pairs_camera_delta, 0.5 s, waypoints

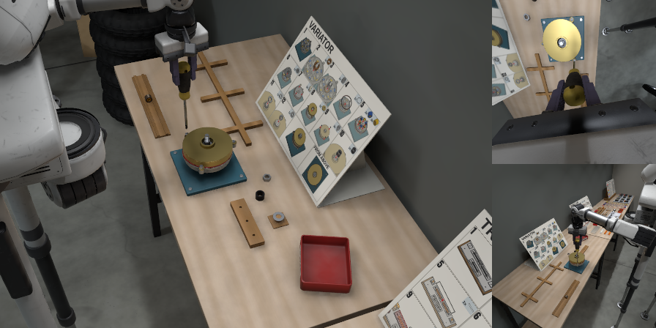R -145 -205 1418, -3 70 72, -86 34 -37, 31. Base. Camera 1982, 3 -70 -72

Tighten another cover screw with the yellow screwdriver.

position x=+2 y=+10 z=+13 rotation rx=+1.1 ry=-29.2 rz=-30.1 grip=-31 | base forward=+0 left=+0 turn_left=+0.0
